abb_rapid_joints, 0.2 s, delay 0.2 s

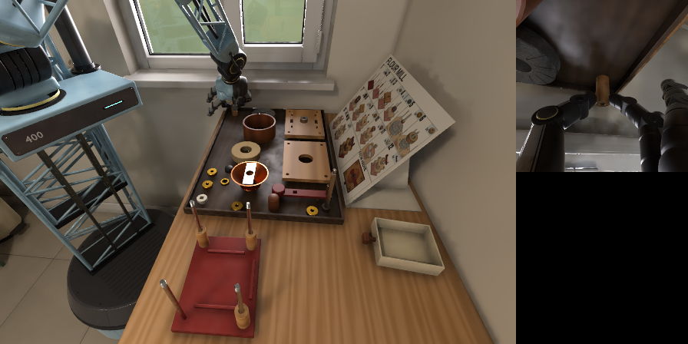R joints -9 56 55 122 -31 16 -146, 274 550 911, -38 43 -82, -74 -67 0, 17, tips 0 -20 176, 30 99 175, 0 20 178, -30 99 175. Torso joints 555. Camera 912 -141 1364, -46 60 -66, 81 59 -3
MoveAbsJ [-9.4,56.3,55.0,122.3,-31.2,15.9,-145.5], vmax, fine, tool0;
g_MoveTo 16.9;
Set_thumb [0.0,-20.3,175.5];
Set_index [30.3,99.3,174.8];
Set_middle [0.0,19.8,177.8];
Set_ring [-30.3,99.3,174.9];
Set_torso [555.0];

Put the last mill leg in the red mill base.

MoveAbsJ [-8.1,55.5,56.3,122.8,-30.9,16.7,-145.5], vmax, fine, tool0;
g_MoveTo 2.2;
Set_thumb [0.0,-9.5,171.5];
Set_index [30.3,97.9,175.6];
Set_middle [0.0,2.2,170.7];
Set_ring [-30.3,98.0,175.7];
